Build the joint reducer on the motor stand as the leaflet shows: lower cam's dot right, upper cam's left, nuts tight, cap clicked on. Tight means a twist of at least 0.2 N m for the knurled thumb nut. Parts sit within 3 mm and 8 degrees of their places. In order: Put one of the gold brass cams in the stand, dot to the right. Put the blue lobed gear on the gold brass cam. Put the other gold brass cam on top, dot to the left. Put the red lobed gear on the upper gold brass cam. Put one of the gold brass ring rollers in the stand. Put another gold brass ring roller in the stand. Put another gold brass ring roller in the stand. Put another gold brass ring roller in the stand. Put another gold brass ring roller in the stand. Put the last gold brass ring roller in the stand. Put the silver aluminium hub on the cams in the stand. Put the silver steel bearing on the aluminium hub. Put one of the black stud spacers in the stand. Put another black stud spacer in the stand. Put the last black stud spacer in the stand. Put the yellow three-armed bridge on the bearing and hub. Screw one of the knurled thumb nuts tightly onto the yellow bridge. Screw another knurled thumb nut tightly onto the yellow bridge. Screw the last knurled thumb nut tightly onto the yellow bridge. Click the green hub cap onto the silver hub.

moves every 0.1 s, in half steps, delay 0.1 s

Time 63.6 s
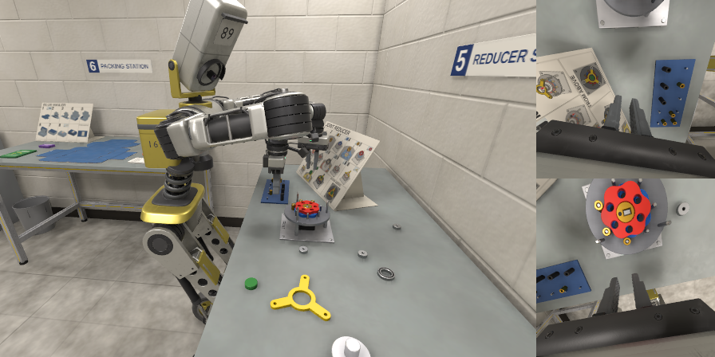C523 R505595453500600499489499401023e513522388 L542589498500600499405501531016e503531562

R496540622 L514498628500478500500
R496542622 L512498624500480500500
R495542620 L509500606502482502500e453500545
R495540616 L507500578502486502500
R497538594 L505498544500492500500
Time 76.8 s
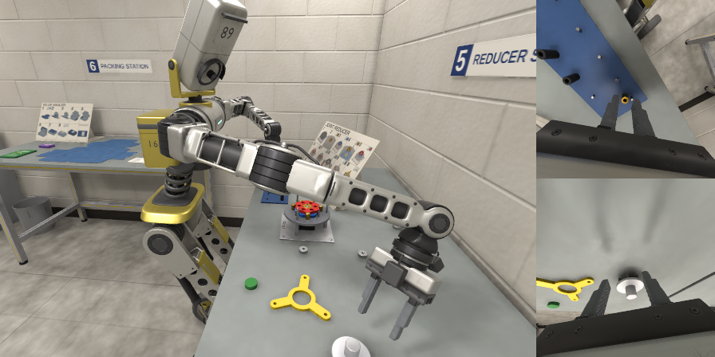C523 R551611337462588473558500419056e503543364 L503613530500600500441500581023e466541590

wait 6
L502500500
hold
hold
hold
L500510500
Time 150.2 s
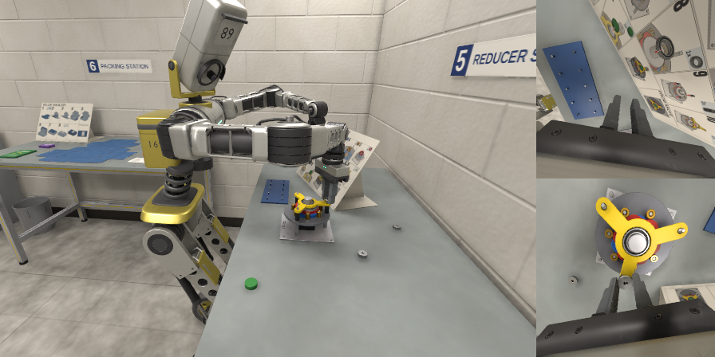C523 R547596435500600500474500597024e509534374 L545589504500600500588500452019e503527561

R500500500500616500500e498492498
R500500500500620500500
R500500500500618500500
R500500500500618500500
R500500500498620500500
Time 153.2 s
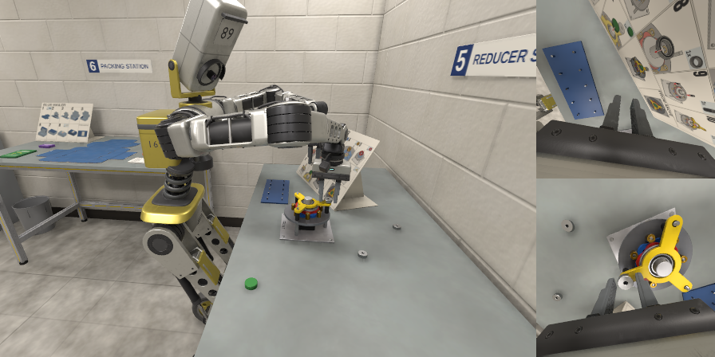C523 R547596435500600500403500524034e509525376 L545589504500600500588500452019e503527561

R500500500500492500500
R500500500500450500500
R500500500500406500500
R500502500500386500500
R500500500500382500500
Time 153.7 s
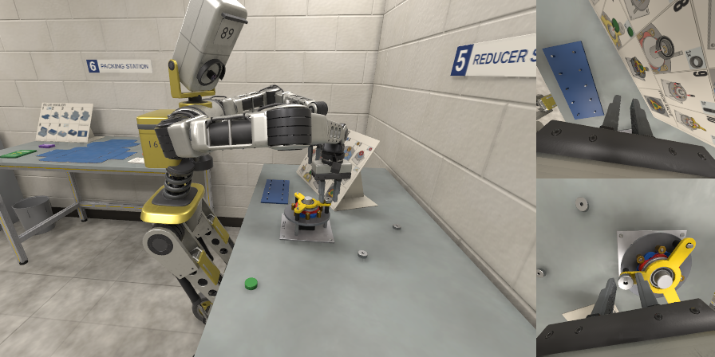C523 R547597435500600500406500467034e509527376 L545589504500600500588500452019e503527561

R500500500500382500500e500504498
R500500500500382500500
R500500500500382500500
R500500500500382500500
R500500500500382500500
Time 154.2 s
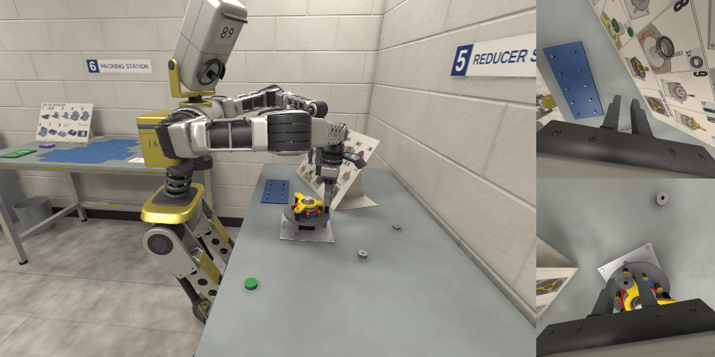C523 R547597435500600500488500401034e509529375 L545589504500600500588500452019e503527561

R500500500500382500500
R500500500500382500500e500502500
R500500500500380500500
R500500500500380500500
R500500500500382500500
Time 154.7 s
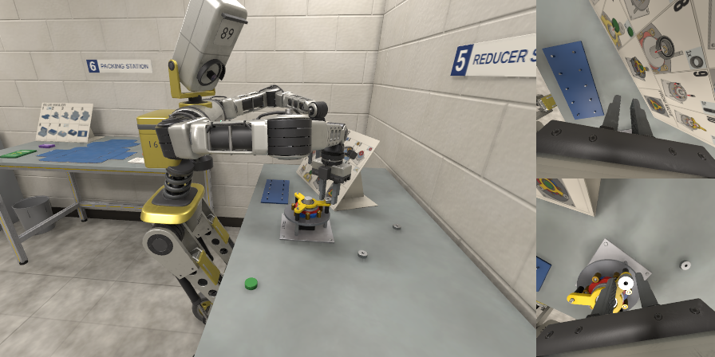C523 R547597435500600500584500446034e509531375 L545589504500600500588500452019e503527561

R500500500500382500500
R500500500500382502500e500500500
R500500500500382502500
R500500500500382500500
R500502500500382500500
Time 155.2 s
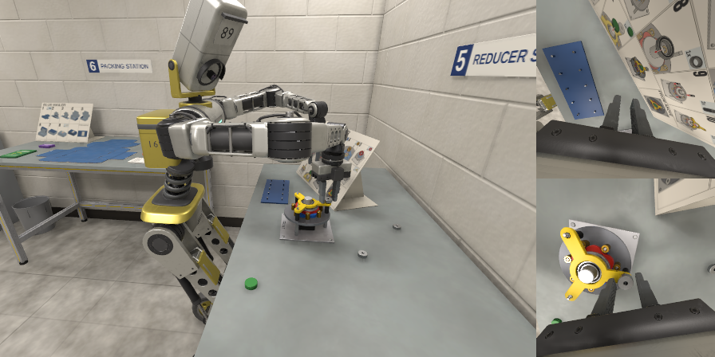C523 R547597435500600500580500561034e509532375 L545589504500600500588500452019e503527561

R500500500500382500500
R500500500500382500500
R500500500500380500500e500500500
R500500500500380500500
R500500500500382500500
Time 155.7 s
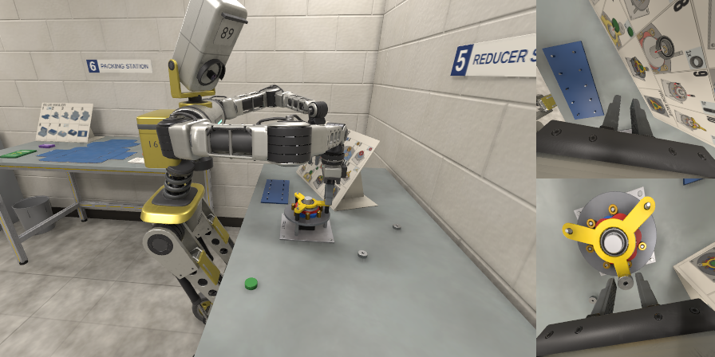C523 R547596435500600500480500598034e509533374 L545589504500600500588500452019e503527561

R500500500500382502500
R500500500500390502476
R500500500500432500500
R500500500500476500500
R500500500500496500500
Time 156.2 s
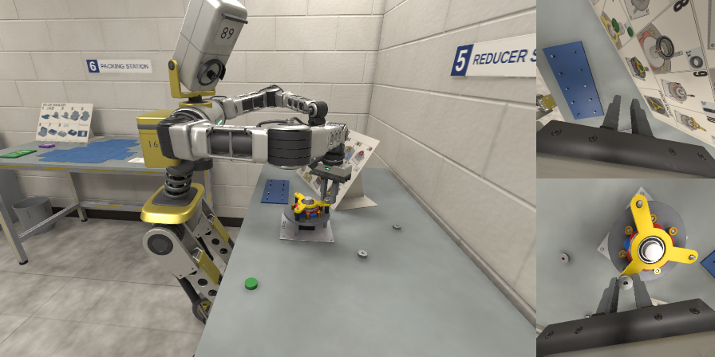C523 R547597435500600500426500567024e509535374 L545589504500600500588500452019e503527561

R500500500500508500500
R500500500500550500500e498492498
R500500500500594500500
R500500500500614500500
R500500500500618500500
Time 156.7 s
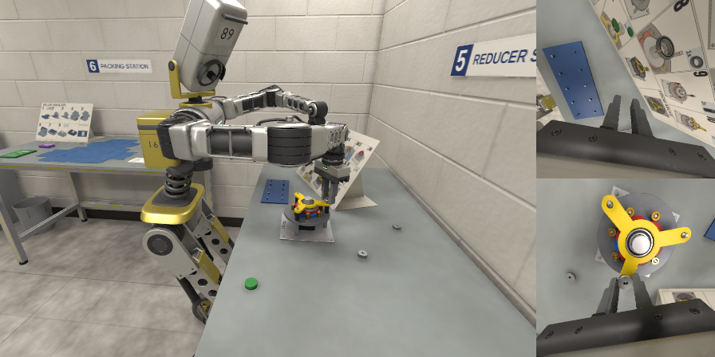C523 R547597435500600500474500597024e509534374 L545589504500600500588500452019e503527561

R500500500498618500500
R500500500498618500500e500488502
R500500500500620500500
R500500500500620500500
R500500500500618500500
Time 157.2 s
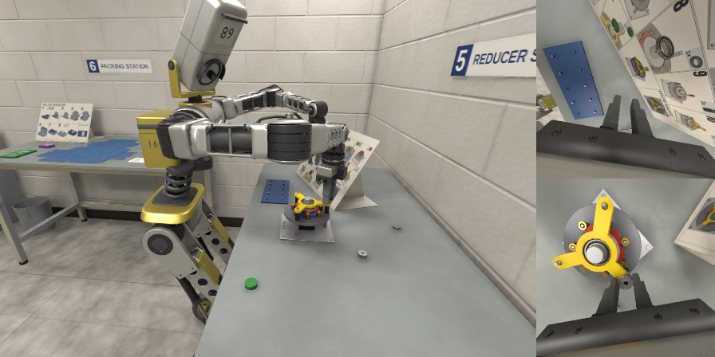C523 R547597435500600500576500565024e509532374 L545589504500600500588500452019e503527561

R500500500500618500500
R500500500498618500500
R500500500498618500500
R500500500500618500500e500490502
R500500500500620500500
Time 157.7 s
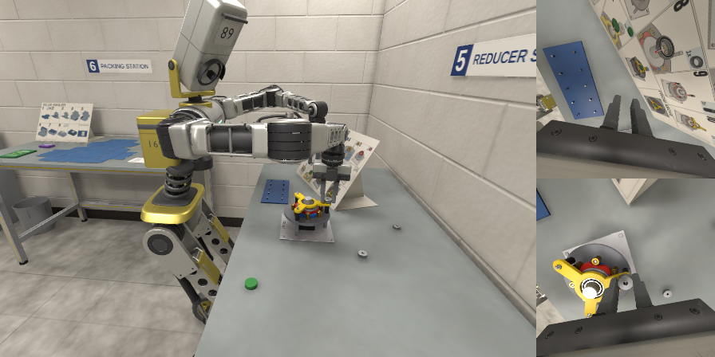C523 R547597435500600500592500461024e509531375 L545589504500600500588500452019e503527561

R500500500500620500500
R500500500500618500500
R500500500500618500500
R500500500500618500500e500486504
R500500500498618500500
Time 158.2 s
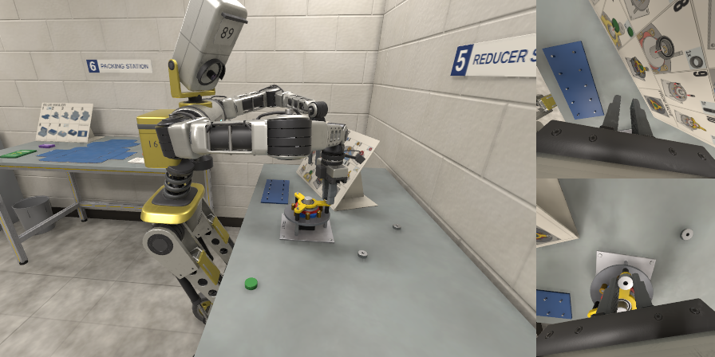C523 R547597435500600500506500400024e509529375 L545589504500600500588500452019e503527561

R500500500498620500500
R500500500500620500500
R500500500500622500500
R500500500500622500500
R500500500500620500500
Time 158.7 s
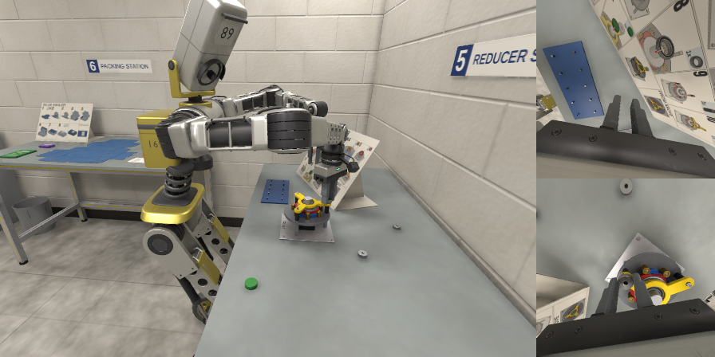C523 R547597435500600500413500450025e509527375 L545589504500600500588500452019e503527561

R500500500500620500500e500484506
R500500500500614500500
R500500500500572500500
hold
hold
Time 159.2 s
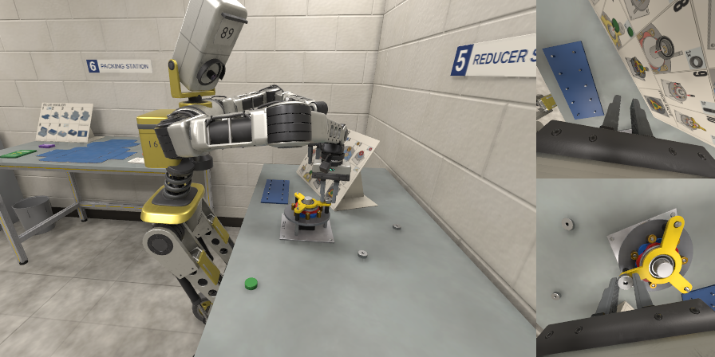C523 R547597435500600500403500523024e509525376 L545589504500600500588500452019e503527561

hold
R500500500500502500514
R500500500500502500510
hold
hold
R500486496500498500500
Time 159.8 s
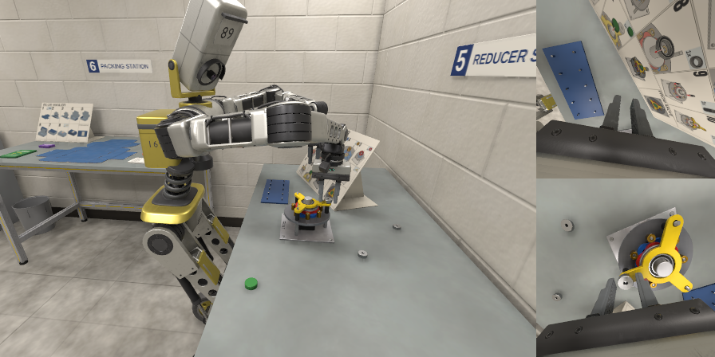C523 R547597435500600500403500524034e509525376 L545589504500600500588500452019e503527561

R504460492500490500500
R514456474500468500505
R527480448500436500500
R539508430500414500500
R541528425500406500500
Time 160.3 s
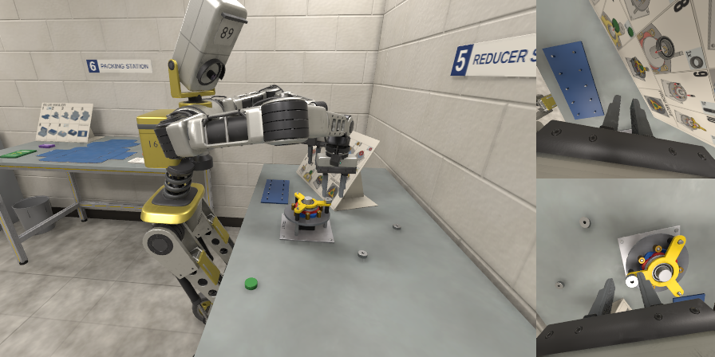C523 R551590427500600500401500490039e506525371 L545589504500600500588500452019e503527561

R541546425500404500500
R539562426500404500500
R539572426498406500500
R539576428500406498500
R533570440500422498500
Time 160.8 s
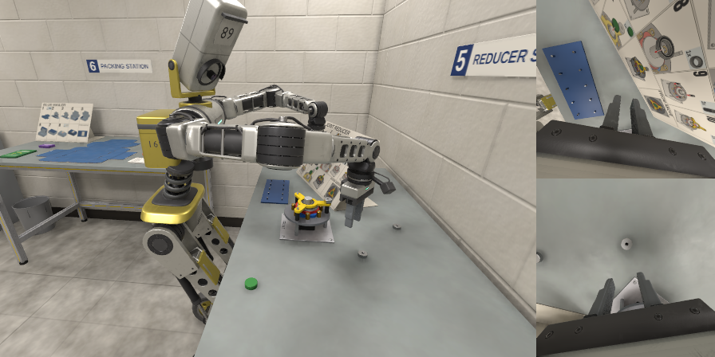C523 R563608405499600500453500412039e505536366 L545589504500600500588500452019e503527561

R520556462500450498500
R510536484500474498500
R504516494
hold
hold
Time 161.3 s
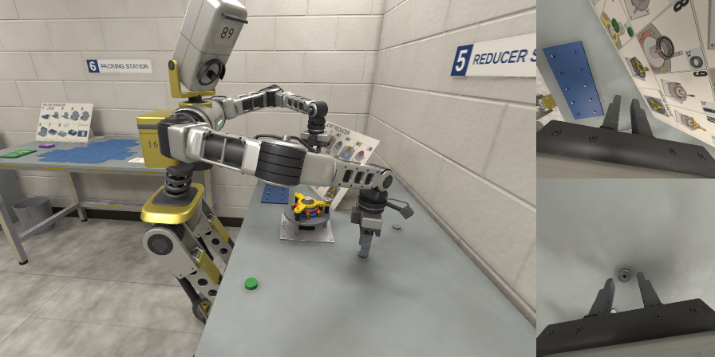C523 R566616399500600500475500403039e505541367 L545589504500600500588500452019e503527561

hold
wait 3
R502512502
R504524504
R502528504
R500522500
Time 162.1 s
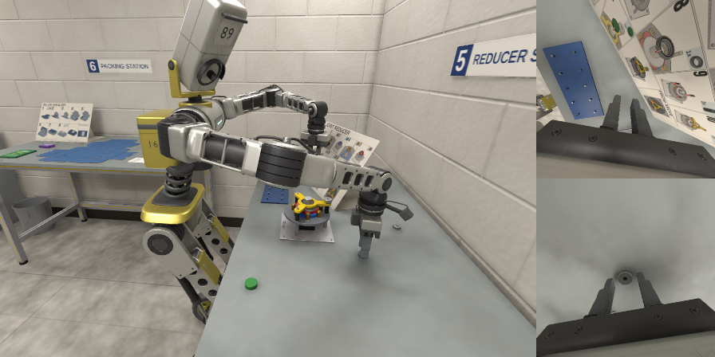C523 R567620400500600500475500403039e506543368 L545589504500600500588500452019e503527561

R500512500
hold
hold
R500500500500500500475
hold
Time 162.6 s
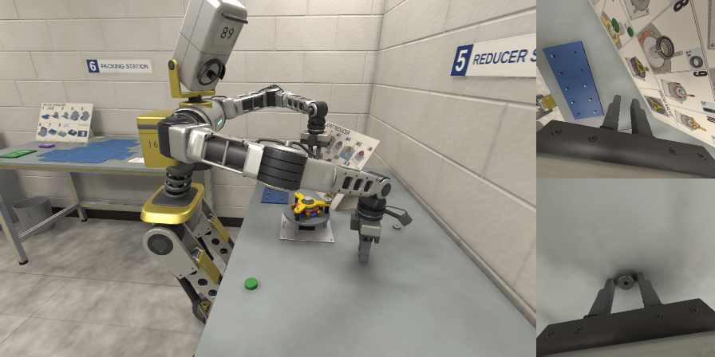C523 R567622400500600500475500403025e506544368 L545589504500600500588500452019e503527561

hold
hold
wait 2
R496476504500488500500e502482498
R490454512500470500500
R482444522500444500500
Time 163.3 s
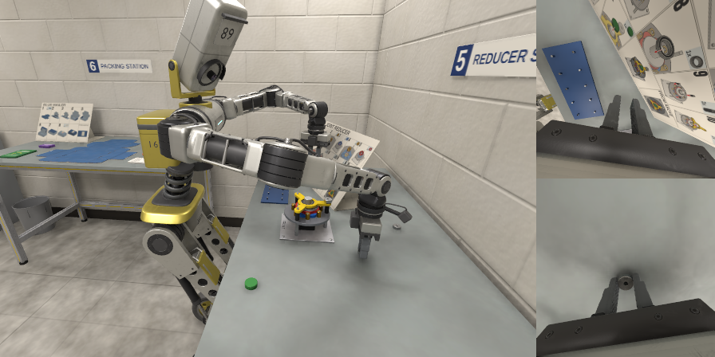C523 R566617401500600500486500401025e505541367 L545589504500600500588500452019e503527561

R476448530500424502500
R472450532500414502500
R472450534500412500500
R472448534500412500500
R472450534500412502500
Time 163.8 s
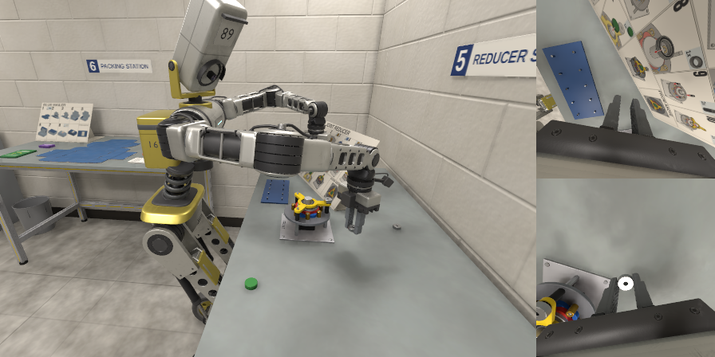C523 R558603410500600500560500420025e504534365 L545589504500600500588500452019e503527561

R472452536500412502500e498472502
R472456536500412500500
R470466534500412500500
R472474534500412502500
R472480534500412502500
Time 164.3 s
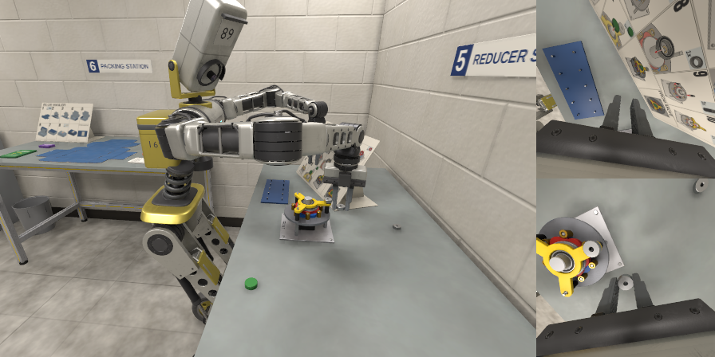C523 R550592421500600499600500499025e504529366 L545589504500600500588500452019e503527561

R472486534502412500500
R472492534502412500500
R472496534500412502500e508498512
R472498534500412502500e508492514
R470498534500412500500e508496514
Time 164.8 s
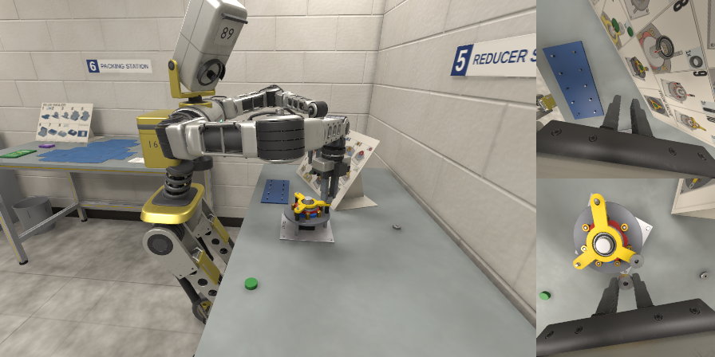C523 R542590430500600500568500574025e505529368 L545589504500600500588500452019e503527561

R472498534500412500500
R472498534500412500500
R472500534500412500500
R472500534500412502500
R472498534500412502500
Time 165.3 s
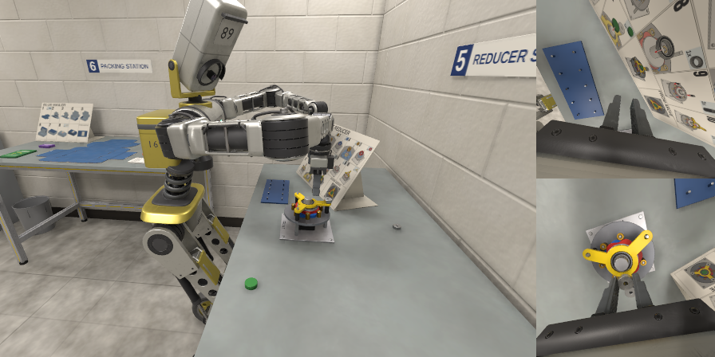C523 R535590439499600499491500600025e508530372 L545589504500600500588500452019e503527561

R472498534502412500500e508496516
R472498534502412500500
R472498534500412500500
R470500536500412500500
R472502532500416500500
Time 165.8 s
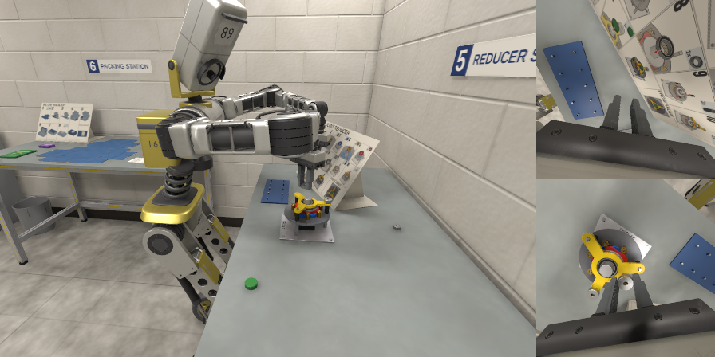C523 R527589448500600500425500566025e511530378 L545589504500600500588500452019e503527561

R480514522500438500500
R488524514500464500500
R494520506500484500500
hold
hold
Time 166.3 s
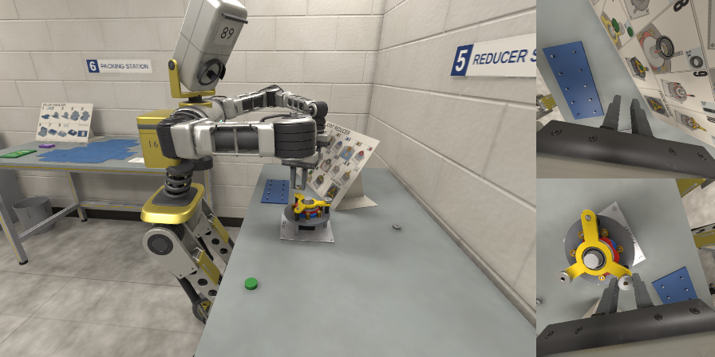C523 R524593451500600500408500539025e512532381 L545589504500600500588500452019e503527561

hold
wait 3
R500508500500494500500
R500514500500488500500
R500516500
R500512500500504500500
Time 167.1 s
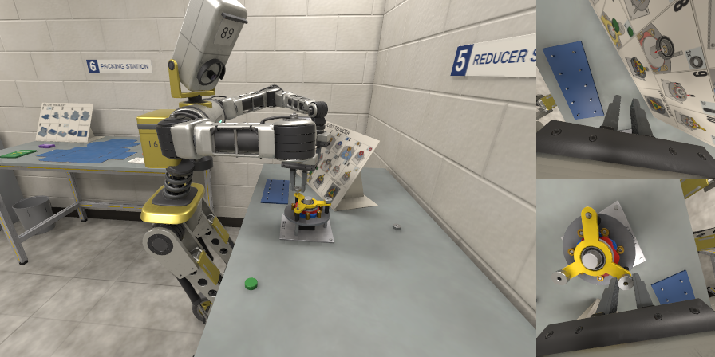C523 R524596451500600500406500535025e512534381 L545589504500600500588500452019e503527561

R500506500500548500500
R500502500500594500500e500494502
R500502500500616500500
R500502500500620500500
R500502502500618500500
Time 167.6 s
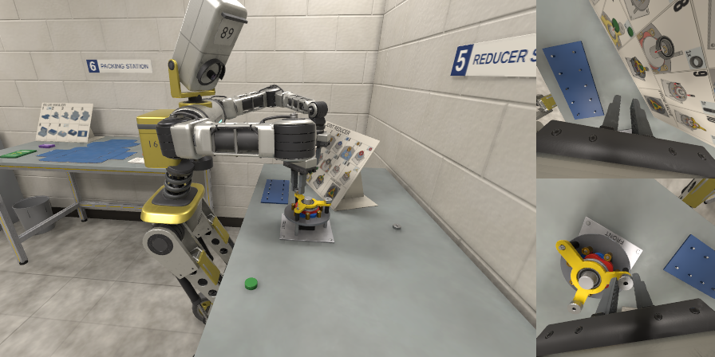C523 R524596451500600500459500591025e512533381 L545589504500600500588500452019e503527561

R500502502500618500500e500492502
R500502502500618500500
R500502502500618500500
R500502502500620500500
R500502502500620500500
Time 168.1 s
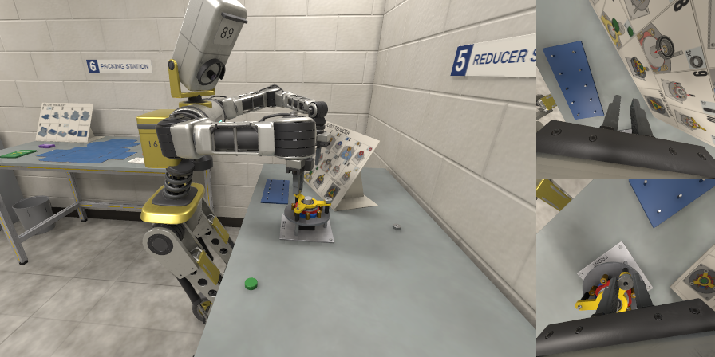C523 R524596451500600500564500577025e512532381 L545589504500600500588500452019e503527561

R502502502500618500500e500492502
R502502502500618500500
R502502502500618500500
R502502502500618500500
R502502502500618500500
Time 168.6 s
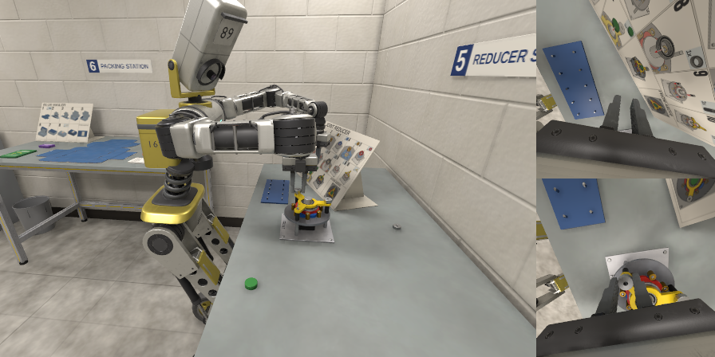C523 R524596451500600500594500466025e512531381 L545589504500600500588500452019e503527561

R502502502500620500500e500490504
R502502502500620500500
R502502500500618500500
R502502500500618500500
R502502500500618500500
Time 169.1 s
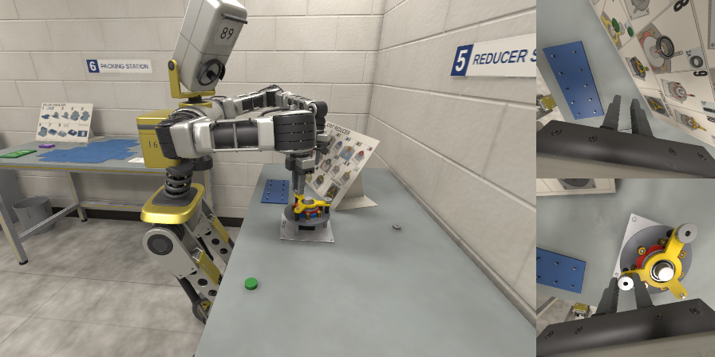C523 R524596451500600500511500401025e512529381 L545588504500600500588500452019e503527561

R502502500500618500500e500490504
R502502500500620500500
R502502500500620500500
R502502500500618500500
R500502500500618500500e498488500
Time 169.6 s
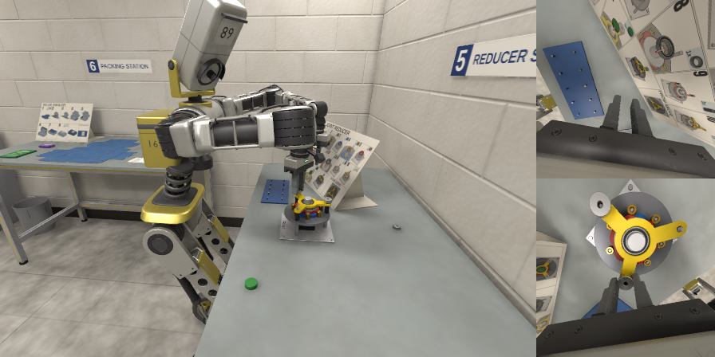C523 R524596451500600500416500446025e512527382 L545589504500600500588500452019e503527561

R500502500500612500500
R500502500500570500500
R500502500500524500500
hold
hold
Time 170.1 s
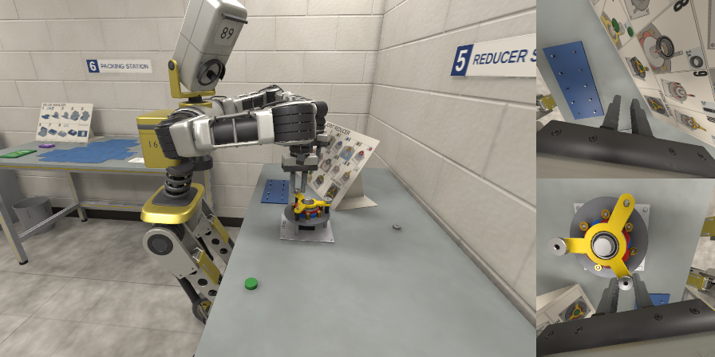C523 R524596451500600500401500486025e512525382 L545589504500600500588500452019e503527561

R500502500500500500515
R500502500500500500509
hold
hold
R500500500500472500500
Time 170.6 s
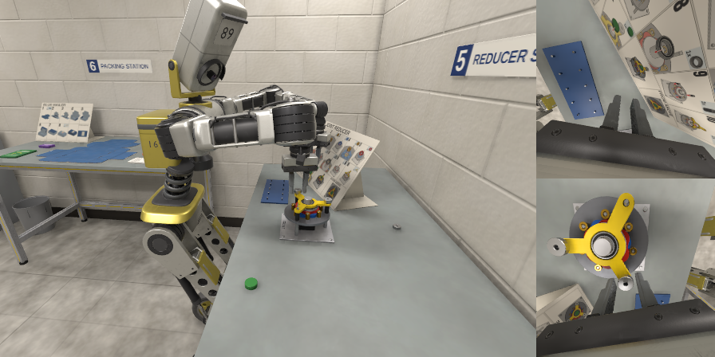C523 R524596451500600500401500483034e512525382 L545589504500600500588500452019e503527561

R500500500500426500500
R502498500500392500500
R502500500500382500500
R500500500500382500500
R500500500500382500500e500502500
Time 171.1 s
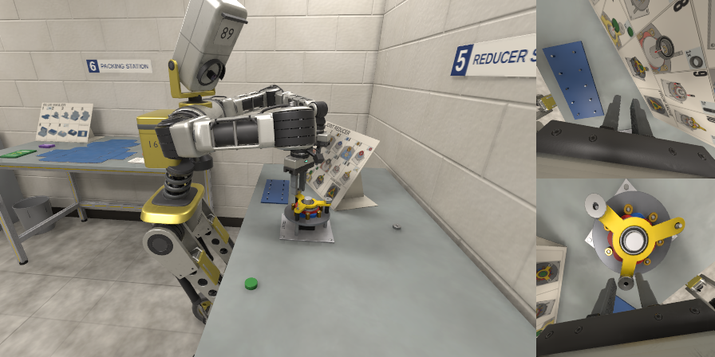C523 R524596451500600500452500412034e512528382 L545589504500600500588500452019e503527561

R500500500500380500500
R500500500500380500500
R500500500500382500500
R500500500500382500500
R500500500500380500500
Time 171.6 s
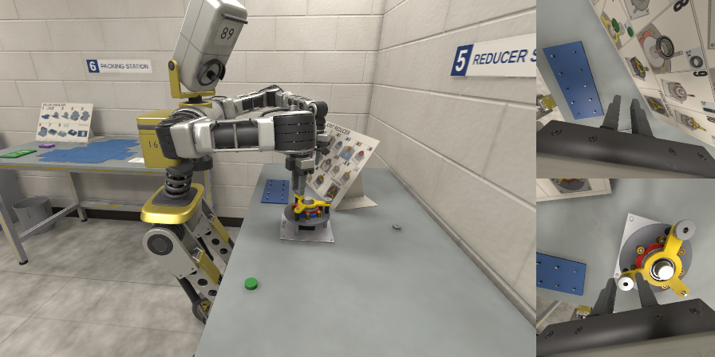C523 R524596451500600500566500425034e512530381 L545589504500600500588500452019e503527561

R500500500500380500500e500502498
R500500502500382502500
R500500502500382502500
R500500500502380500500
R500500498502380500500
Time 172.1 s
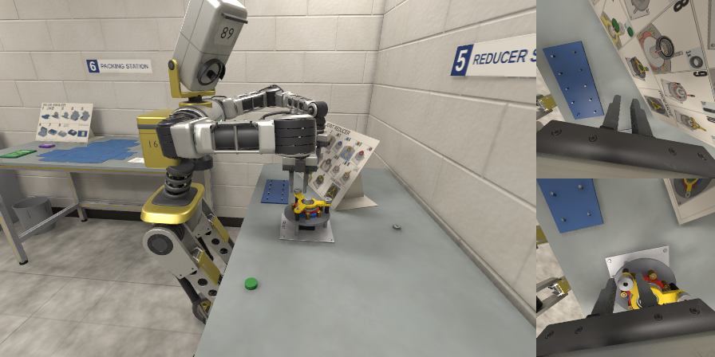C523 R524596451500600500596500528034e512532381 L545589504500600500588500452019e503527561

R500500500500382500500e500498500
R500500502500382500500
R500500500500380500500
R500500498500380500500
R500500500500382500500
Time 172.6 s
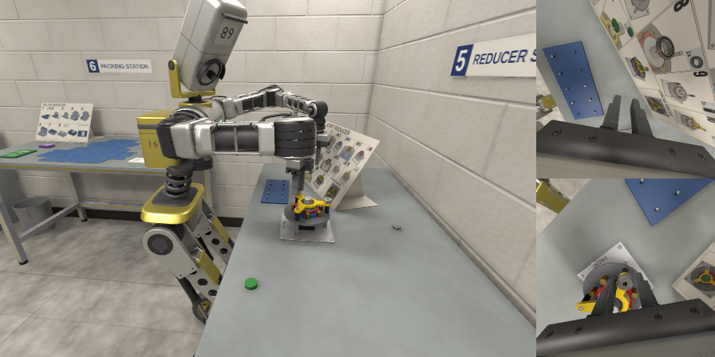C523 R524596451500600500517500599034e512533381 L545589504500600500588500452019e503527561

R500500502500382500500
R500500500500380500500e500502500
R500500500500380500500
R500500500500408500476
R500500500500456500500
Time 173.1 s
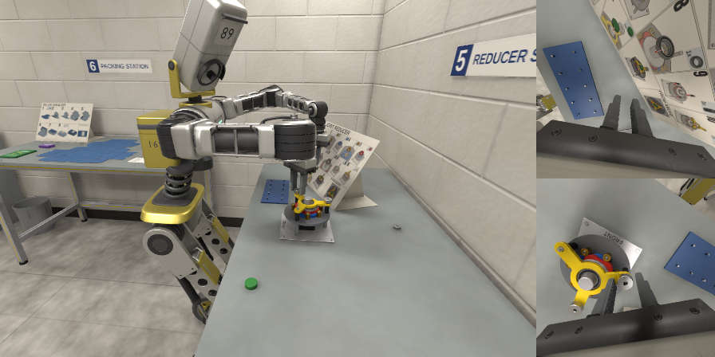C523 R524596451500600500429500570024e512534381 L545589504500600500588500452019e503527561

hold
hold
R500500500500526500500
R500500500500574500500e500492502
R500500500500608500500
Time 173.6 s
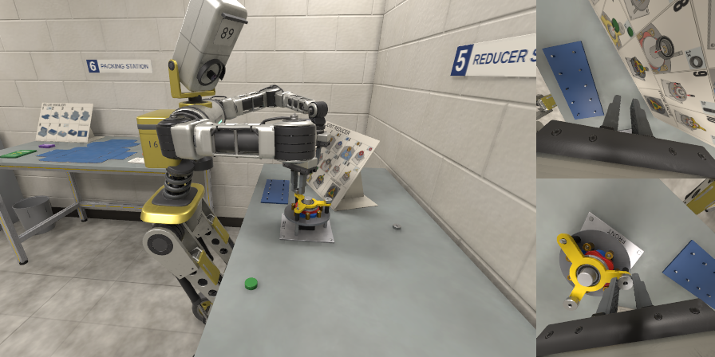C523 R524596451500600500457500590024e512533381 L545588504500600500588500452019e503527561

R500500500500618500500
R500500500500620500500
R500500500500620500500
R500500502500618500500e500490502
R500500502500618500500
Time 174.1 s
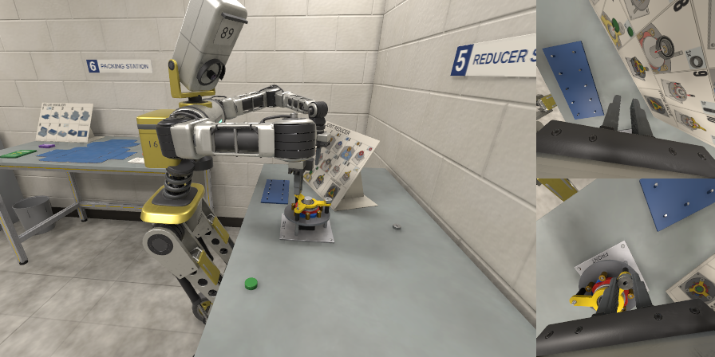C523 R524596451500600500553500585024e512532381 L545588504500600500588500452019e503527561

R500500502500620500500
R500500502500620500500
R500500502500618500500
R500500502500618500500e500490504
R500500502500620500500
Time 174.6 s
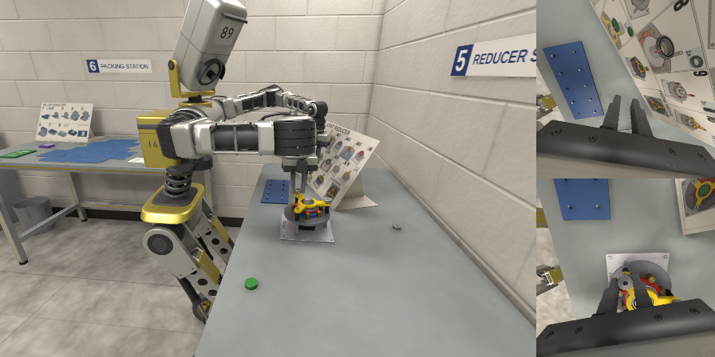C523 R524596451500600500599500489024e512531381 L545589504500600500588500452019e503527561

R502500502500620500500
R502500502500618500500
R502500502500618500500
R502500502500620500500e500490504
R502500502500620500500
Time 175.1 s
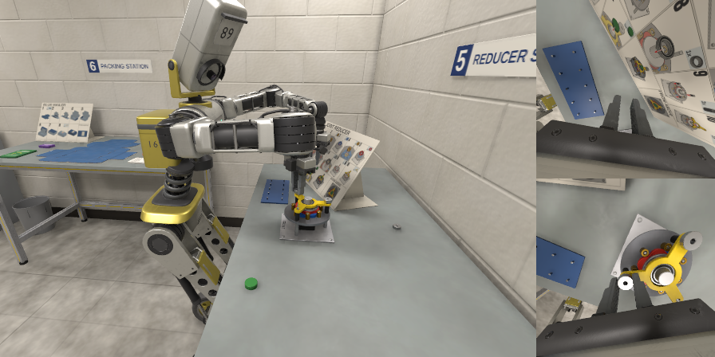C523 R524596451500600500534500406024e512529381 L545588504500600500588500452019e503527561

R502500502500620500500
R502500502500620500500
R502500502500618500500
R502500500500618500500e498486502
R502500500500620500500
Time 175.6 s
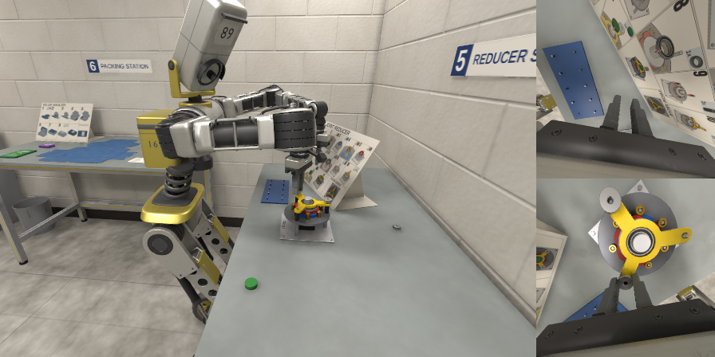C523 R524596452500600500423500437024e512527382 L545589504500600500588500452019e503527561

R502500500498620500500
R502500500500592500514
R502500500500546500510
hold
hold
